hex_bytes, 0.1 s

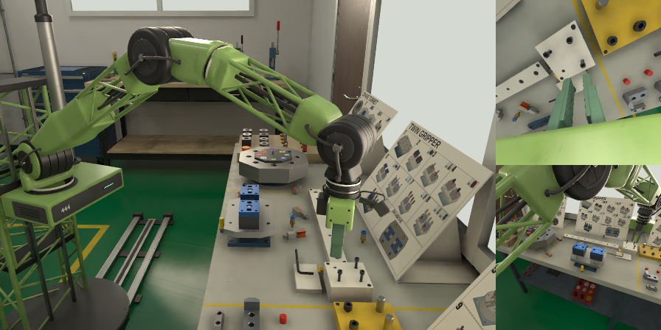R 180 441 657, 0 100 0, -27 0 -96, 16. Camera 535, 0 35 94, 100 0 0

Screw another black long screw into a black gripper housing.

8228228478037FA71BD79
